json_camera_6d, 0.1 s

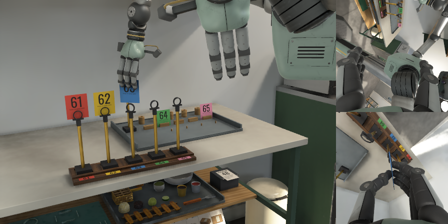R -131 -98 1192, -15 96 22, -26 17 -95, 0, tips 0 -7 145, 23 7 146, 0 7 146, -23 8 146. L 100 -141 619, 19 22 96, -12 -96 24, 126, tips 0 76 145, 23 -74 147, 0 -74 147, -23 -74 147. Base. Camera 527, -3 -96 -27
{"right": {"position": [-0.131, -0.098, 1.192], "rotation": [0.955, 0.200, -0.220, -0.255, 0.174, -0.951], "gripper": 0.000, "thumb": [0.000, -0.007, 0.145], "index": [0.023, 0.007, 0.146], "middle": [0.000, 0.007, 0.146], "ring": [-0.023, 0.008, 0.146]}, "left": {"position": [0.100, -0.141, 0.619], "rotation": [-0.975, 0.156, 0.155, -0.116, -0.963, 0.242], "gripper": 0.126, "thumb": [0.000, 0.076, 0.145], "index": [0.023, -0.074, 0.147], "middle": [0.000, -0.074, 0.147], "ring": [-0.023, -0.074, 0.147]}, "base": [0.000, 0.000, 0.000]}

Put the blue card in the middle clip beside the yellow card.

{"right": {"position": [-0.129, -0.095, 1.192], "rotation": [0.955, 0.200, -0.220, -0.255, 0.174, -0.951], "gripper": 0.000, "thumb": [0.000, 0.001, 0.141], "index": [0.023, 0.001, 0.144], "middle": [0.000, 0.001, 0.143], "ring": [-0.023, 0.004, 0.144]}, "left": {"position": [0.100, -0.141, 0.619], "rotation": [-0.975, 0.156, 0.155, -0.115, -0.963, 0.242], "gripper": 0.126, "thumb": [0.000, 0.076, 0.145], "index": [0.023, -0.074, 0.147], "middle": [0.000, -0.074, 0.147], "ring": [-0.023, -0.074, 0.147]}, "base": [0.000, 0.000, 0.000]}
